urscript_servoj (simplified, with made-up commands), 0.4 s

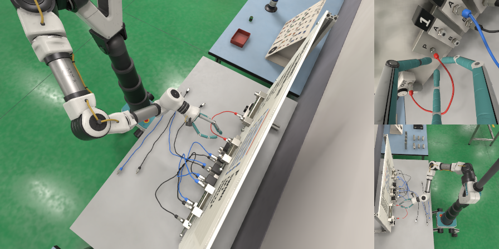R joints 57 30 -115 93 -22 -62 -65, 644 -19 132, 87 14 -47, -46 -10 -88, 26, tips 0 -19 199, 17 10 199, -16 10 199. Torso joints 528. Base. Camera 709 -396 1038, -22 33 -92, 81 59 2
servoj([0.9953, 0.5186, -2.0030, 1.6316, -0.3808, -1.0789, -1.1392])
rq_move(218)
set_thumb([0.000, -0.019, 0.199])
set_index([0.017, 0.010, 0.199])
set_middle([-0.016, 0.010, 0.199])
set_torso([0.528])
set_base([0.000, 0.000, 0.0000])

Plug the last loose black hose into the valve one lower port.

servoj([1.0628, 0.6003, -2.0541, 1.9837, -0.1511, -1.2123, -1.3426])
rq_move(217)
set_base([0.000, 0.000, -0.0001])
